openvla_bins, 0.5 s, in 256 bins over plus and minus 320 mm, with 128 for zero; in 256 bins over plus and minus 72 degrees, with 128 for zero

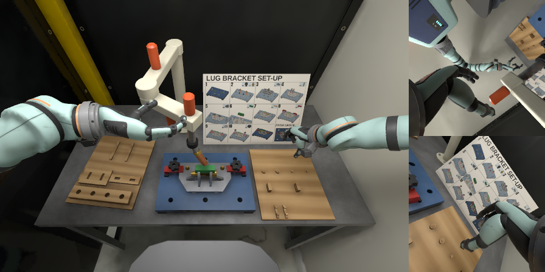R 295 36 646, 0 62 78, -26 -75 60, 40, tips 13 3 105, 12 75 105, 5 36 62. L -76 -46 379, 63 -48 61, -77 -50 40, 70, tips 13 2 105, 20 -81 105, 5 -81 105. Base. Head 0 50. Camera 690, 0 -62 -78

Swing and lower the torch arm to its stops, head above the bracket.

done
